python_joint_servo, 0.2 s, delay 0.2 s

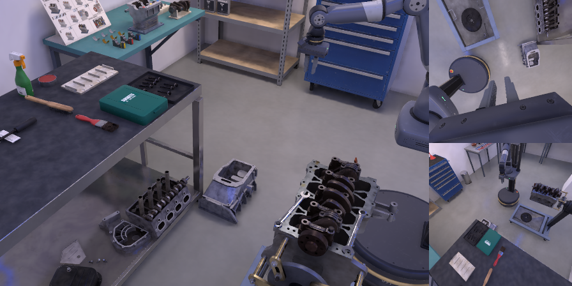R joints -20 38 61 0 81 112, 557 179 1083, 0 0 -100, 100 -5 0, 21. Torso joints 530. Base. Camera 194 1759 1864, 36 -72 -60, -89 -46 2
arm.servo_j([-0.343, 0.665, 1.067, 0.000, 1.410, 1.963])
arm.gripper.move(0.021)
torso.move(0.530)
base.move(0.000, 0.000, 0.000)

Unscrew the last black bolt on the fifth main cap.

arm.servo_j([-0.343, 0.666, 1.066, 0.000, 1.410, 1.963])
base.move(-0.081, 0.000, -0.003)
